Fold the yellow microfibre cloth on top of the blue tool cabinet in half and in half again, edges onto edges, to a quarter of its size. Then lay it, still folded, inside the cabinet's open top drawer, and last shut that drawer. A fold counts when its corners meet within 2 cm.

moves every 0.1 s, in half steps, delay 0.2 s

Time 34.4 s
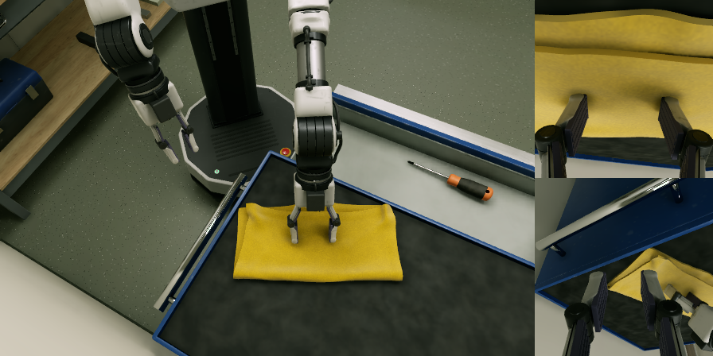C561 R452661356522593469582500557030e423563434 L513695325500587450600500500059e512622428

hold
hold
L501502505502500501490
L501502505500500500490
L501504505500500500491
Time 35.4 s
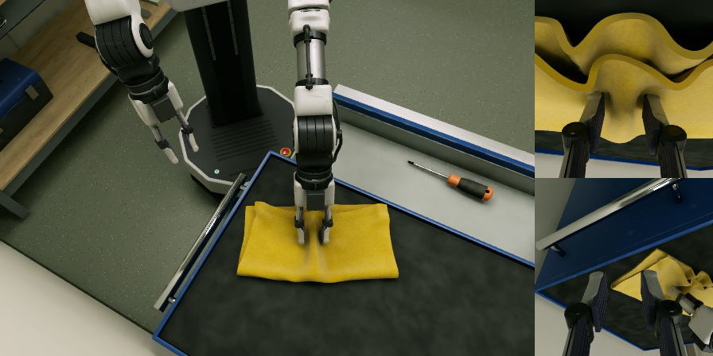C561 R452661356522593469582500557030e423563434 L513695325500586450600500500033e512621428

L501504505500500500495
hold
L500504504
hold
L500506504502500501490
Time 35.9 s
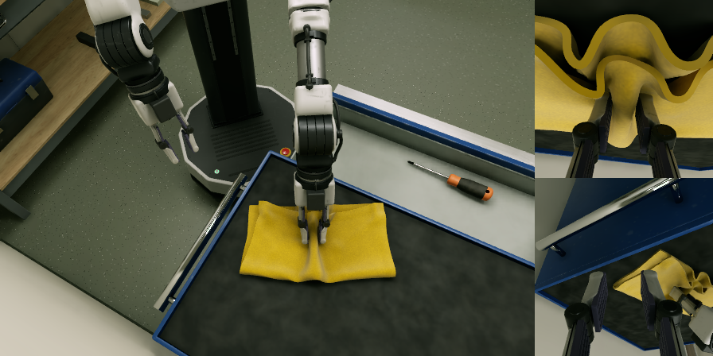C561 R452661356522593469582500557030e423563434 L513695325500586450600500500021e512621428

L500506504502500501490
L500506504500500500493
L500506504500500500493
L500506504501500498495
L502506504503500499495
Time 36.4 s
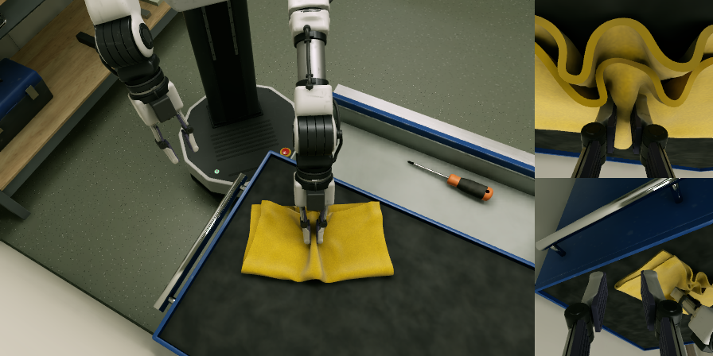C561 R452661356522593469582500557030e423563434 L513695325500586450600500500011e512622428

L501506505502500501495
hold
hold
L500486504
L500464504
